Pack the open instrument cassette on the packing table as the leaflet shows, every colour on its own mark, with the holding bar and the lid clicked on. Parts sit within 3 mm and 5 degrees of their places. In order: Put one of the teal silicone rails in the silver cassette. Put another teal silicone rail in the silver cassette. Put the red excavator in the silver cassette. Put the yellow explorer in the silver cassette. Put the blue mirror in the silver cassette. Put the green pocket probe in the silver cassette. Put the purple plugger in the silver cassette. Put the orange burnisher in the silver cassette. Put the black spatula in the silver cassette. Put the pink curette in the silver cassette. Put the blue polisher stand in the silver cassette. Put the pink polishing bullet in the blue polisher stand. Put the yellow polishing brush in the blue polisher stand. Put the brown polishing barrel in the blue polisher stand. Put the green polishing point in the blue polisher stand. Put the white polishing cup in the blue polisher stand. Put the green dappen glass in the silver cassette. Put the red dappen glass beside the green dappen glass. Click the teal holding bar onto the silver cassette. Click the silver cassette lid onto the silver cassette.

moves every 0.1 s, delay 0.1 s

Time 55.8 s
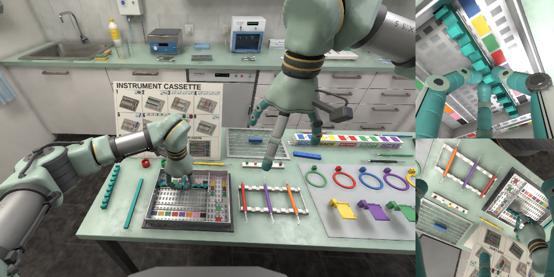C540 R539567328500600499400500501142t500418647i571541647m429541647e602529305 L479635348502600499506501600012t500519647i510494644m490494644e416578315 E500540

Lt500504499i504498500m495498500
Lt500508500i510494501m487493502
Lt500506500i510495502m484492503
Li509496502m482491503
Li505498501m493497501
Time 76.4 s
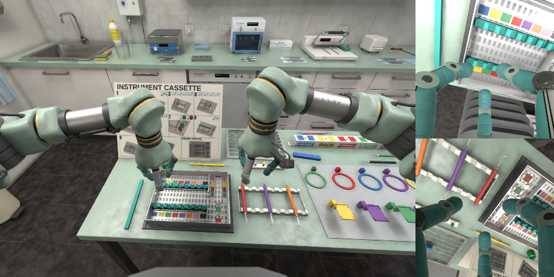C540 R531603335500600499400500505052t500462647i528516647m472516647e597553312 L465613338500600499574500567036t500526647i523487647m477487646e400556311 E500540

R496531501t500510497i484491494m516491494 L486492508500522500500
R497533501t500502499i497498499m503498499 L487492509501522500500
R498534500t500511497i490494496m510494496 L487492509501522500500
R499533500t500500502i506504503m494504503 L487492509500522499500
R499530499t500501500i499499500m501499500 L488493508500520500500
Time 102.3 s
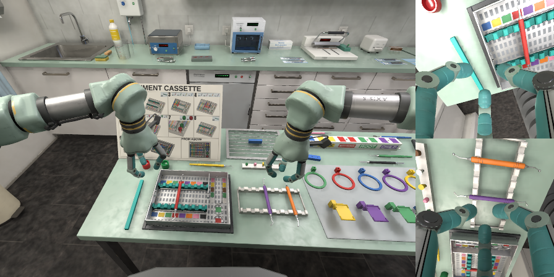C541 R557612341500600500460500409024t500480646i517510647m483510647e613540299 L454610345500600499599500513036t500526647i523487647m477487646e394551307 E500540

R545495502500480500500
R538495501500483500500
R529495500500487499500
R521495499500490499500
hold
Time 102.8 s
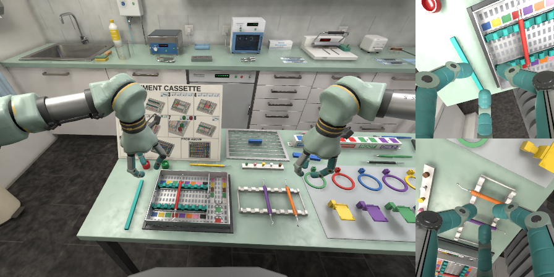C541 R575610342500600500487500401024t500480646i517510647m483510647e622539290 L454610345500600499599500513036t500526647i523487647m477487646e394551307 E500540

R505497499
hold
hold
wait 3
R498499498
hold
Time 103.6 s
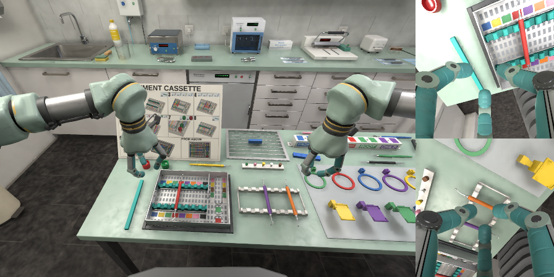C541 R578610342500600500492500400024t500480646i517510647m483510647e623538288 L454610345500600499599500513036t500526647i523487647m477487646e394551307 E500540

R498499499
hold
hold
hold
L502499501500503500500
L505499503500506500500t500499500i499500500
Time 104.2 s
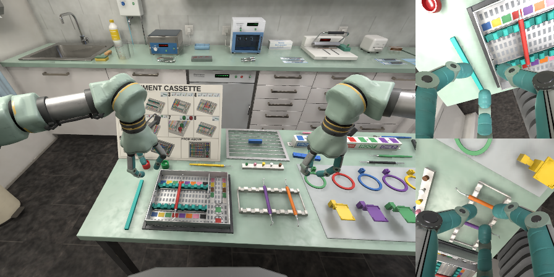C541 R578610342500600500492500400024t500480646i517510647m483510647e623538289 L454610345500600499599500513036t500526647i523487647m477487646e394551307 E500540

L511500506500511500500
L515501508500515500500
L519503509500519500500t500496498i495503498m505503498
L520503510501521500500t500499500i500501500m501500500
L521503511501522500500t500497499i496502499m504502499
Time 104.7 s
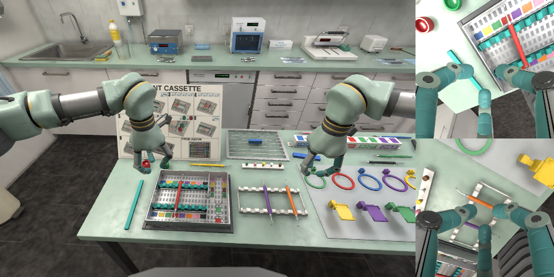C541 R578610342500600500492500400024t500480646i517510647m483510647e623538289 L459611349500600499600500494031t500523646i520488646m479488646e399550310 E500540

L520503511501522500500t500500501i500500501m500500501
L521503511500522500500t500498499i497502499m503502499
L521503511500522499500t500500501i501500501m500500501
L521503511500522499500t500498499i497502499m503502499
L521503511500522499500t500500501i501499501m500500501
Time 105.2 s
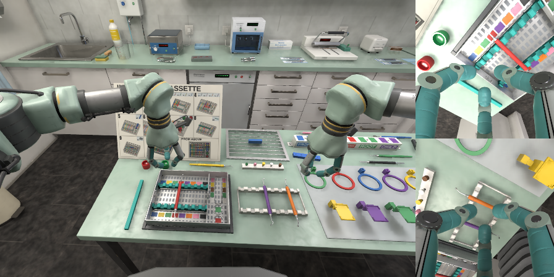C541 R578610342500600500492500400024t500480646i517510647m483510647e623538289 L468613354500600499592500462028t500522646i519489646m481489646e408549315 E500540

L521502510501523500500
L521502511501523500500t500501501i501499501
L521502511501522500500t500499500
L521503511500522500500i499501500m501501500
L522503512500522500500t500495499i494503498m505503498
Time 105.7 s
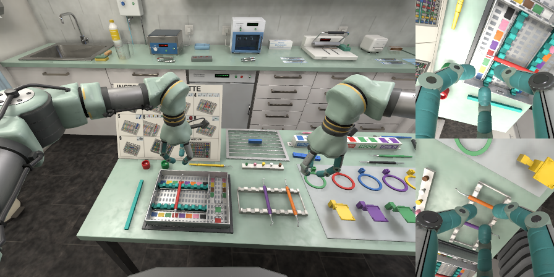C541 R578610342500600500492500400024t500480646i517510647m483510647e622538288 L478615359500600499575500434028t500522647i519489647m481489647e418549318 E500540

L522503513500522500500t500499500i499501500m501501500
L521502513500522499500
L520502512501522499500t500501500i501500500m499500500
L519502511501523499500m500500501
L519503509501523500500i499500500m501500500
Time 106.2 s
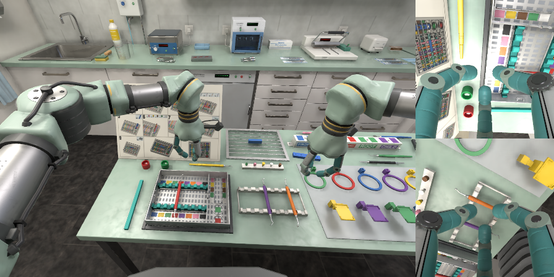C541 R577610342500600500491500400024t500480646i517510647m483510647e622538288 L487616365500600499550499413023t500520646i517491646m483491646e430549321 E500540

L518504509500522500500t500496499i495502498m505502498
L518504509500522500500t500498500i499500500m501501500
L519506511500522500500t500497499i497502498m504503498
L521508513501522500500t500501501i502499501m498499501
L521515515501522500500t500501501i501499501m499499501
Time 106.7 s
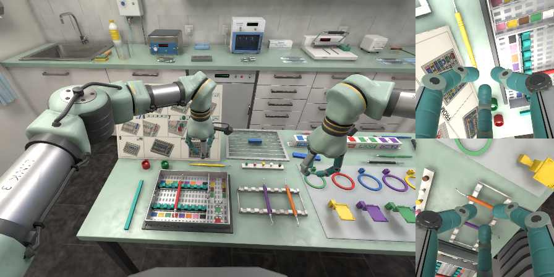C541 R577610342500600500492500400024t500480646i517510647m483510647e622538288 L494618369500600499522499402018t500517646i514492645m486492646e442550322 E500540

L520521516501521500500
L515527513500517500500
L510529508500511500500
L504526503
R498498498 L501521500
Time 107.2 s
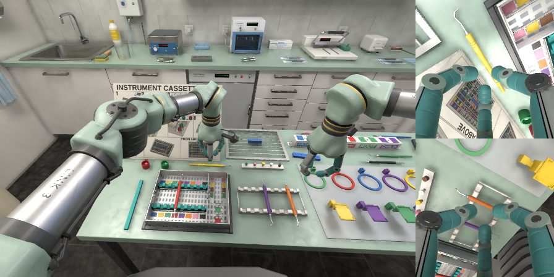C541 R577610342500600500491500400024t500480646i517510647m483510647e622538288 L502628375499600499495499400020t500518647i515491646m484491647e457557322 E500540

L499512498
hold
hold
hold
L498498498
hold
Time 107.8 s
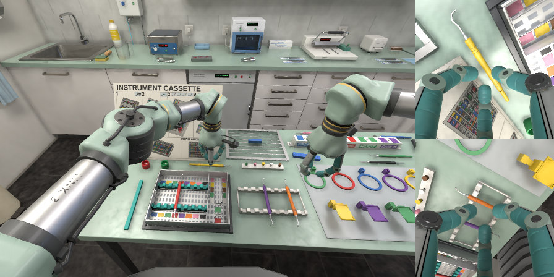C541 R577610341500600500492500400024t500480646i517510647m483510647e622538288 L503634376499600499493499400020t500518647i515491646m484491647e460561321 E500540

L498499498
hold
L499501497
L499503497
L499504497
L498505498
L497505498
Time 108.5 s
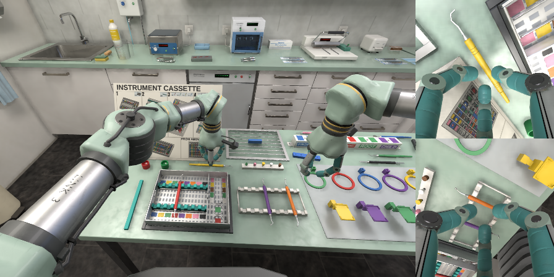C541 R577610341500600500491500400024t500480646i517510647m483510647e622538288 L503635376499600500493499400020t500518647i515491646m484491647e460562321 E500540

L497505497
L498505497
L499505497
L499505497
L499505497
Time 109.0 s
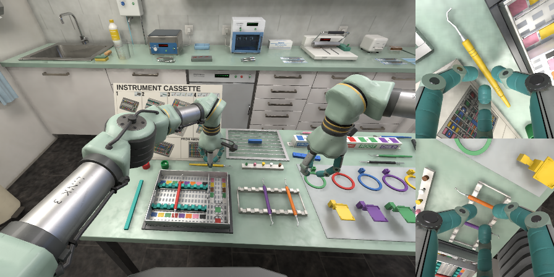C541 R577610341500600500491500400024t500480646i517510647m483510647e622538288 L503638376499600499493499400020t500518647i515491646m484491647e460564321 E500540

L498504497
L498504497
L498504497
L498504497
L498503497
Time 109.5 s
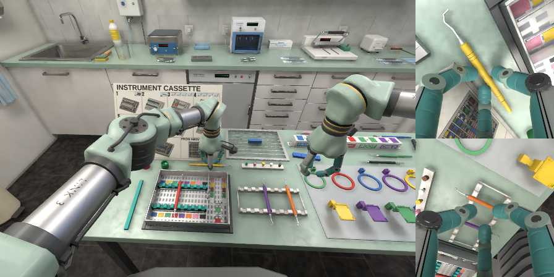C541 R577610341500600500492500400024t500480646i517510647m483510647e622538288 L503640376499600500493499400020t500518647i515491646m484491647e460565321 E500540

hold
L499498497
hold
hold
L498498498
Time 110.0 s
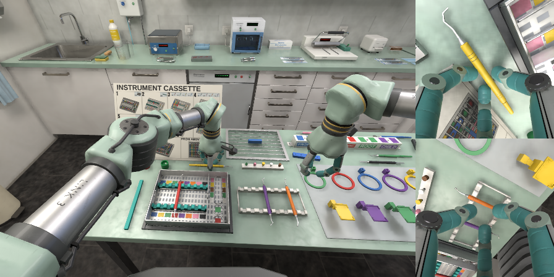C541 R577610342500600500491500400024t500480646i517510647m483510647e622538289 L503641376499600499493499400020t500518647i515491646m485491647e461566321 E500540

hold
hold
Lt500497500i499501500m502502500
Lt500494500i497503500m504503500
Li496503500m505503500
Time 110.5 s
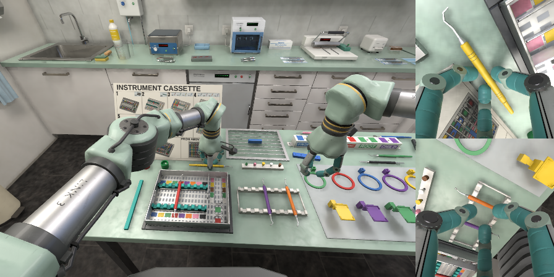C541 R577610341500600500492500400024t500480646i517510647m483510647e622538288 L502641376499600499493499400019t500518647i515491646m485491647e460566321 E500540

Lt500494500i496502500m505503500
Lt500500499i496502500m505503499
Li495503500m506504499
Lm506504499
Li495504499m505504499
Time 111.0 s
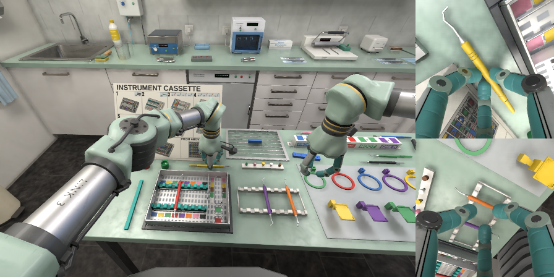C541 R577610342500600500492500400024t500480646i517510647m483510647e622538288 L502641376499600500493500400010t500515647i511493647m490494647e460566321 E500540

L499499497i495504499m505503499
Li498502499m503502498
Lt500493497i493504495m507505495
Li493505495m508505495
Lt500493497
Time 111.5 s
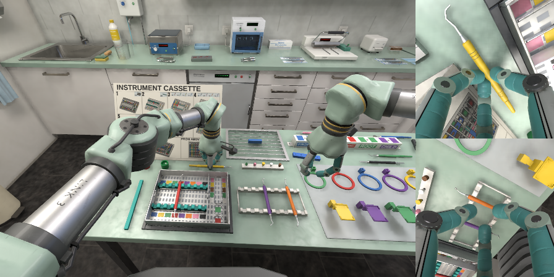C541 R577610342500600500492500400024t500480646i517510647m483510647e622538288 L503641376499600499493499400005t500516647i507496646m494496647e461566321 E500540

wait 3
L498499497
L497499497
hold
L497498497t500492497i492505496m508506495
hold
hold
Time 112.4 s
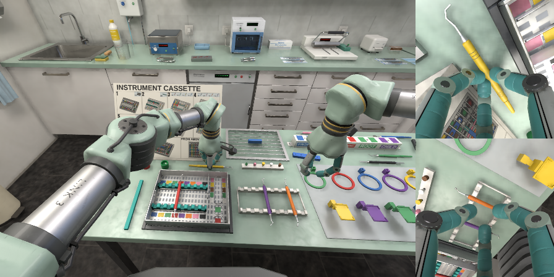C541 R577610342500600500491500400024t500480646i517510647m483510647e622538288 L502641376499600499493499400004t500516647i507496646m494496647e460566321 E500540

hold
L498493497501499499500
L498486497
L498476497501497499500
L498468496500496500500
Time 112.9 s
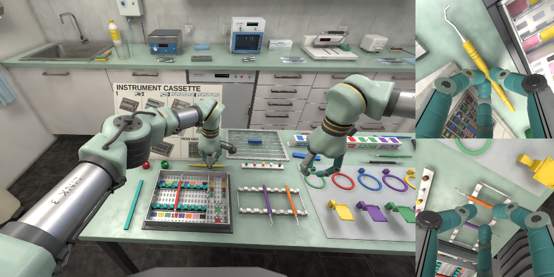C541 R577610341500600499492500400024t500480646i517510647m483510647e622538288 L502639375500600500494500400004t500515647i506496647m494496647e458564321 E500540

L495467492500492500500
L491470488500489500500t500495498i494504496m508504496
L486480485500484499500
L482488484500481499500
L479495483499478500500
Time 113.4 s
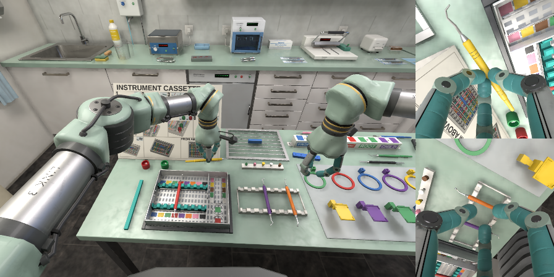C541 R577610341500600500492500400024t500480646i517510647m483510647e622538288 L500628373500600501506501400002t500513646i507496647m495496647e450556322 E500540

L478498482499478500500
L479498481499477500500
L478498480500477500500
L478498480500477500500
L478499480500478500500
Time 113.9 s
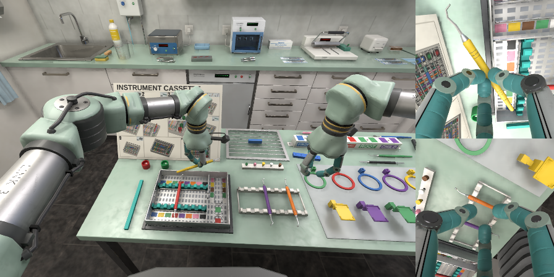C541 R577610341500600499492500400024t500480646i517510647m483510647e622538288 L491627365500600500541500409002t500513646i507496647m495496647e436554322 E500540

L478499480500478500500
L478499480499478500500
L479498481499477500500
L479498481499477499500
L479498480500477500500e474507493
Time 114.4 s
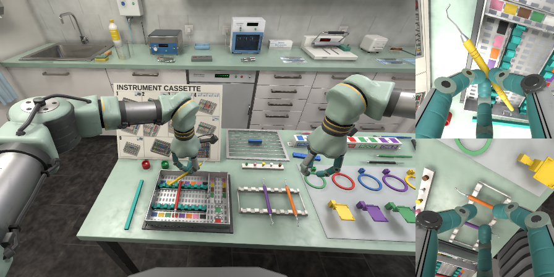C541 R577610342500600500492500400024t500480646i517510647m483510647e622538288 L483627358500600500566500425002t500513646i507496647m495496647e424554320 E500540

L479499479500478500500
L478499480500478500500
L478498482500478500500
L478498482500478500500
L480499481500478500500
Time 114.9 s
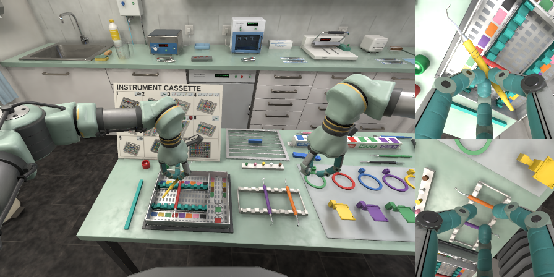C541 R577610342500600500492500400024t500480646i517510647m483510647e623538288 L473626350500600500588500453002t500513646i507496647m495496647e412556317 E500540

L479500480499477500500
L479501481499477500500
L480502483500477500500
L482504485500479500500
L485509488500485500500
